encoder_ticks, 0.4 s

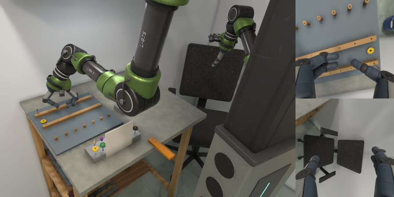R joints 15 -16 141 3 -115 4, 430 -310 260, 73 -19 -65, 61 -23 76, 126, tips 0 -75 146, 12 74 147, -12 74 147. L joints 18 3 92 -36 -79 -113, 472 418 66, 0 -1 -100, 10 99 -1, 26, tips 0 22 129, 12 -20 131, -12 -21 130. Torso joints 784. Base. Camera -324 471 629, 72 -42 -55, -45 -89 9
2223,1867,3650,2080,736,2089,126,0,-75,146,12,74,147,-12,74,147,2258,2087,3097,1636,1147,766,26,0,22,129,12,-20,131,-12,-21,130,784,0,0,2048

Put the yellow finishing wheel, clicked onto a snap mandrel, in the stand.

2223,1866,3650,2080,736,2089,126,0,-75,146,12,74,147,-12,74,147,2360,2173,2969,1609,1137,853,26,0,22,129,12,-21,131,-12,-21,130,784,0,0,2048
